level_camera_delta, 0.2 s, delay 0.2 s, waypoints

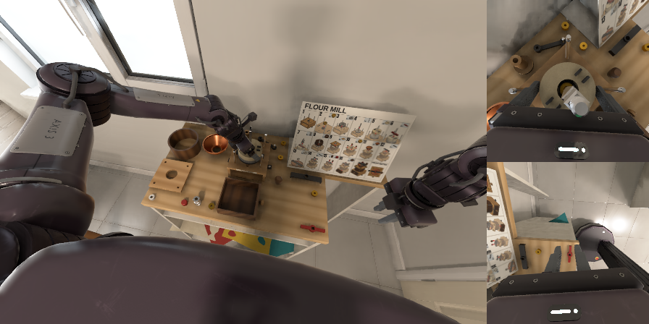R 398 506 157, 0 100 0, -5 0 -100, 26. L 27 594 469, 41 89 22, 48 0 -88, 110. Base. Head 12 56. Camera 718, 0 83 56, 100 0 0

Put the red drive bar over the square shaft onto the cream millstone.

R501500500 L500480500501499499500 B500500500 E498500
